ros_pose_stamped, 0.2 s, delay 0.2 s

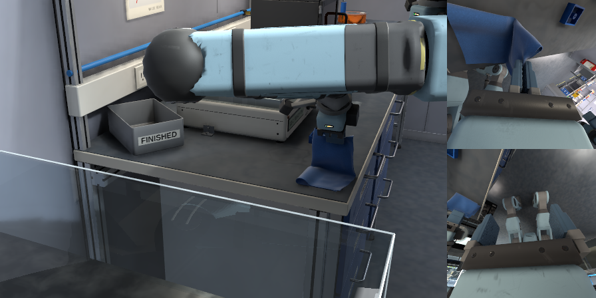R 510 -19 250, 0 0 -100, 0 -100 0, 94. L 450 256 96, 35 -35 -87, 62 -61 49, 4. Camera -410 851 499, 86 -33 -39, -36 -93 0
right_pose: {position: {x: 0.5101, y: -0.0194, z: 0.2498}, orientation: {x: 1.000, y: 0.000, z: 0.000, w: 0.000}}
right_gripper: {position: 0.0940}
left_pose: {position: {x: 0.4503, y: 0.2563, z: 0.0958}, orientation: {x: 0.892, y: 0.374, z: 0.097, w: 0.235}}
left_gripper: {position: 0.0040}

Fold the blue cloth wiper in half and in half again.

right_pose: {position: {x: 0.5102, y: -0.0194, z: 0.2496}, orientation: {x: 1.000, y: 0.000, z: 0.000, w: 0.000}}
left_pose: {position: {x: 0.4502, y: 0.2569, z: 0.0961}, orientation: {x: 0.892, y: 0.375, z: 0.097, w: 0.235}}
left_gripper: {position: 0.0000}
